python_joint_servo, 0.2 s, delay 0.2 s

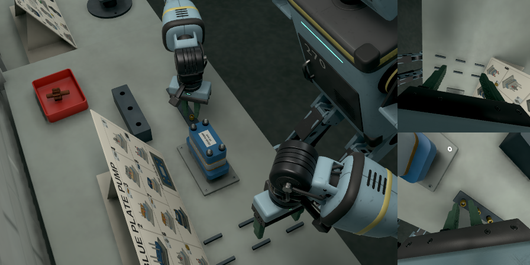R joints 112 38 -99 111 -95 81 24, 449 -149 40, 0 0 -100, 76 -64 0, 22. L joints 120 60 -82 106 97 -102 -42, 473 324 198, 0 0 -100, 100 1 0, 78. Torso joints 430. Base. Camera 775 598 992, -26 -55 -79, -90 44 -1
right.servo_j([1.956, 0.656, -1.728, 1.940, -1.659, 1.418, 0.421])
right.gripper.move(0.022)
left.servo_j([2.101, 1.041, -1.431, 1.853, 1.691, -1.783, -0.731])
left.gripper.move(0.078)
torso.move(0.430)
base.move(0.000, 0.000, 0.000)

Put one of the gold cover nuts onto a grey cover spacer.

right.servo_j([1.950, 0.656, -1.726, 1.939, -1.664, 1.416, 0.477])
